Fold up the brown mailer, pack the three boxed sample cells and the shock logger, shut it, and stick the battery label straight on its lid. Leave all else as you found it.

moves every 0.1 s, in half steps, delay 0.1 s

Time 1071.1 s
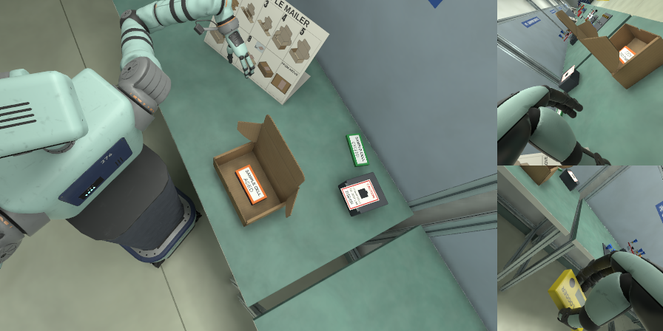C570 R433707195513599489599488510035t513516604i518563605m504563605e345704214 L522694399513599489437516576070t513502605i518420605m503420605e441689430

B490522442
B491520447
B492519452
B493517457
B494514462
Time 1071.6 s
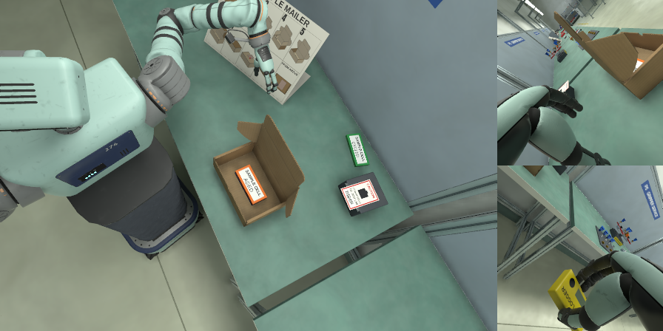C570 R413707204511599487599488492035t513516604i518563605m504563605e332704236 L538694388511599487452516586070t513502605i518420605m503420605e462689434

B495512467
B495510473
B496508479
B497506485
B499504491
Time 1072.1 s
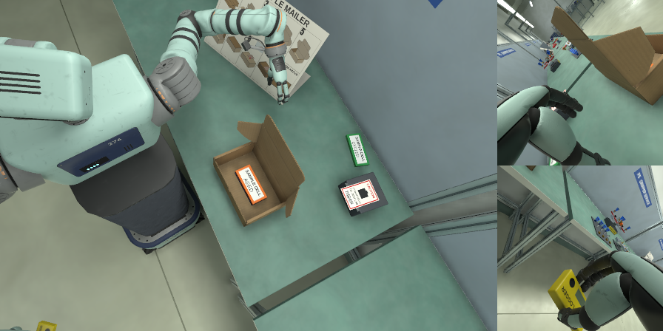C570 R402707211510599486597488480035t513516604i518563605m504563605e324704255 L547694380509599486462516591070t513502605i518420605m503420605e478689434

hold
hold
hold
hold
hold
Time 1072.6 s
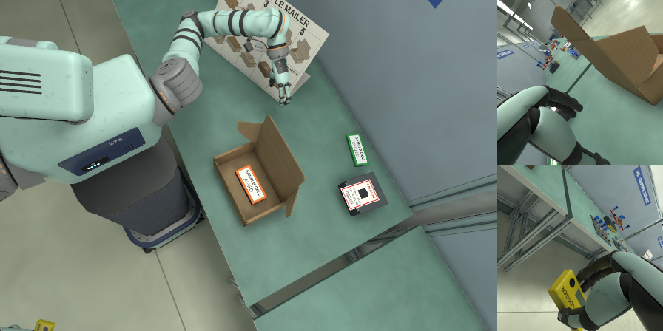C570 R402708211509599486597488480035t513516604i518563605m504563605e324704255 L548694379509599486462516591070t513502605i518420605m503420605e479689434

hold
hold
hold
L505500497500498500500
L531508485499486503500
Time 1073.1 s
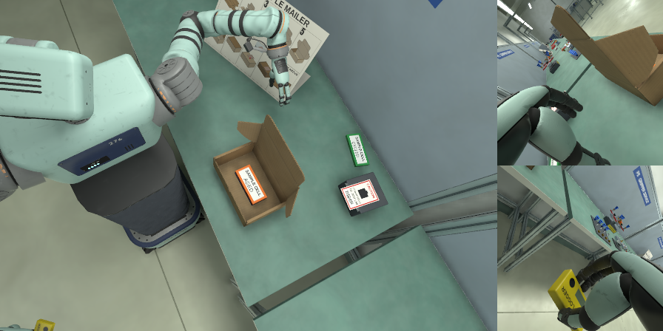C570 R402708211509599486597488480035t513516604i518563605m504563605e324704255 L548694379509599486462516591070t513502605i518420605m503420605e480689434

L559516474498472505500
L571520468498466505500
L573520468496464506500
L573520468496464506500e558508482
L574520469498464505500e559510479
